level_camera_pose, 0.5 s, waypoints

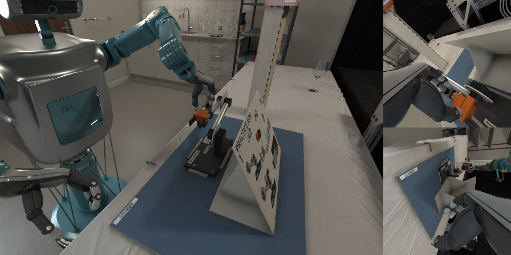R -217 346 223, 59 71 -38, 54 0 84, 55, tips 16 12 124, 21 82 125, 5 81 125. L 48 302 645, 6 100 6, -74 8 -67, 51, tips 15 -14 124, 21 -80 126, 4 -80 126. Base. Camera 558, 1 53 85, 100 -1 0
R446587306559571462554500584055t500500500i500500500m500500500 L512575411506600506426508433051t500500500i500500500m500500500 B500500500

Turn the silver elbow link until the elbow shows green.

Rt500499500m500501500 L513575413502600501401502487051
